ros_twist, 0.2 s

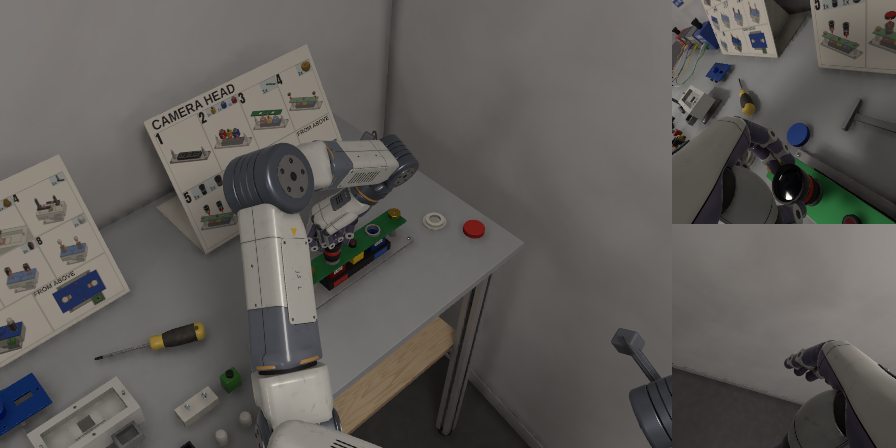R 520 42 274, 0 0 -100, 100 0 0, 96, tips 15 -12 123, 21 106 124, 4 106 125, -13 107 122, -28 104 102. L 252 665 114, 1 0 -100, 100 -9 1, 33, tips 15 -23 124, 24 -71 125, 6 -71 125, -10 -40 63, -21 -39 57. Base. Camera -17 -206 1097, 21 67 -72, 95 -30 0

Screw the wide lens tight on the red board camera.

right_twist: {linear: {x: 0.000, y: 0.000, z: 0.000}, angular: {x: 0.00, y: 0.00, z: 0.00}}
right_gripper: {position: 0.096}
right_thumb: {thumb_x: 0.000, thumb_y: 0.000, thumb_z: 0.000}
right_index: {index_x: 0.000, index_y: 0.000, index_z: 0.000}
right_middle: {middle_x: 0.000, middle_y: 0.000, middle_z: 0.000}
right_ring: {ring_x: 0.000, ring_y: 0.000, ring_z: 0.000}
right_little: {little_x: 0.000, little_y: 0.000, little_z: 0.000}
left_twist: {linear: {x: 0.004, y: -0.002, z: 0.004}, angular: {x: -0.01, y: 0.00, z: -1.85}}
left_gripper: {position: 0.018}
left_thumb: {thumb_x: 0.000, thumb_y: 0.000, thumb_z: 0.000}
left_index: {index_x: 0.000, index_y: 0.000, index_z: 0.000}
left_middle: {middle_x: 0.000, middle_y: 0.000, middle_z: 0.000}
left_ring: {ring_x: 0.000, ring_y: 0.000, ring_z: -0.006}
left_little: {little_x: 0.002, little_y: 0.000, little_z: -0.006}
cmd_vel: {linear: {x: 0.000, y: 0.000}, angular: {z: 0.00}}
